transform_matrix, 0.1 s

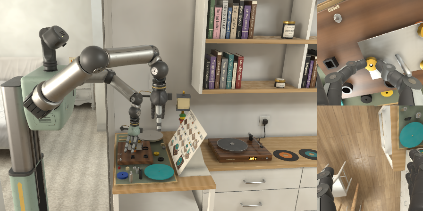R 571 -198 453, 0 0 -100, 0 100 0, 126, tips 0 -75 145, 23 74 147, 0 74 147, -23 74 147. L 441 315 75, -2 -5 -100, 30 95 -5, 12, tips 0 18 144, 23 -97 134, 0 -12 145, -23 -97 134. Base. Camera 519 -1476 954, 4 95 -32, 100 -3 2
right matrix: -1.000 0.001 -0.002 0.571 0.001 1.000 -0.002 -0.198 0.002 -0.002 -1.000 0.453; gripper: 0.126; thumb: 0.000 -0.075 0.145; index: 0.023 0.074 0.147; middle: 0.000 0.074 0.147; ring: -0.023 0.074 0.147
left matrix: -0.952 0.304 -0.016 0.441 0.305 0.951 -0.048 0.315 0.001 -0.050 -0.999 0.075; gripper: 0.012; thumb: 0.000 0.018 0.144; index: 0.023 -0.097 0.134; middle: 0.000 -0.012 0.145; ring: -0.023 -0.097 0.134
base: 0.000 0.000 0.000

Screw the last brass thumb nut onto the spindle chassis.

right matrix: -1.000 0.001 -0.002 0.571 0.001 1.000 -0.001 -0.199 0.002 -0.001 -1.000 0.453
left matrix: -0.763 0.645 -0.034 0.441 0.646 0.762 -0.039 0.315 0.001 -0.052 -0.999 0.075; gripper: 0.000; thumb: 0.000 0.016 0.144; index: 0.023 -0.091 0.139; middle: 0.000 -0.011 0.145; ring: -0.023 -0.091 0.139
